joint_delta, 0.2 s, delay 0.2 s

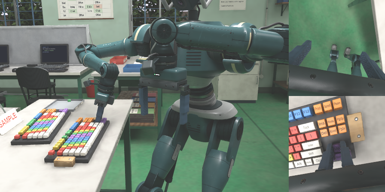R joints 68 70 -91 140 -123 91 -53, 310 -280 837, 16 -21 -97, -82 -58 -1, 16. L joints 97 39 -87 88 -85 98 -130, 509 193 998, 0 0 -100, 0 -100 0, 110. Torso joints 355. Base. Camera 1074 595 1224, -75 -61 -25, -63 78 -2

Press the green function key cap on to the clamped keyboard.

R520500517513528529503515 L500500500500500500500500 B500500500
